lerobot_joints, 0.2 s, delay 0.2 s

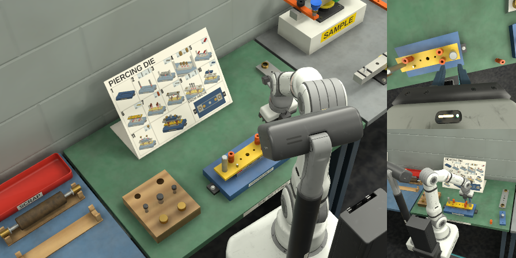R joints 26 -4 139 4 38 -25, 357 -134 163, 13 -2 -99, -6 -100 1, 30. Torso joints 466. Base. Camera -519 673 1556, 56 -33 -76, -55 -83 -5
{"j1.pos": 26.1, "j2.pos": -4.0, "j3.pos": 138.7, "j4.pos": 3.9, "j5.pos": 38.5, "j6.pos": -25.3, "grip.pos": 27, "t1.pos": 465.7, "forward.pos": 0.0, "left.pos": 0.0, "turn_left.pos": 0.0}

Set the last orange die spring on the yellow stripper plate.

{"j1.pos": 42.6, "j2.pos": 4.5, "j3.pos": 131.9, "j4.pos": 3.3, "j5.pos": 40.7, "j6.pos": -51.2, "grip.pos": 32, "t1.pos": 465.6, "forward.pos": -0.1, "left.pos": 0.0, "turn_left.pos": 0.0}
